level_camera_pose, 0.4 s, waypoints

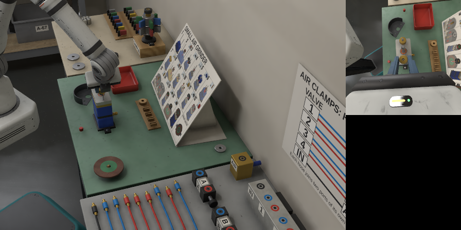R -242 947 1356, -18 82 54, 95 -1 32, 24. Base. Camera 1128, 0 62 79, 100 -1 0
R439737589482582554595499532024 B500500500

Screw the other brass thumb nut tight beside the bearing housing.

R440738589483582554595499532000
